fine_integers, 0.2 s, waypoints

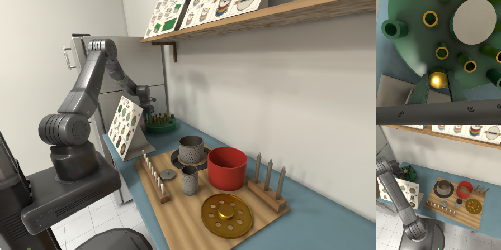R 574 313 75, 0 0 -100, 27 -96 0, 31. Base. Camera -14 -732 520, 63 67 -39, 72 -70 -4
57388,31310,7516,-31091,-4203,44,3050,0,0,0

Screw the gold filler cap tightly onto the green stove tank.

57382,31230,7511,-31281,3041,-71,1876,4,2,-2
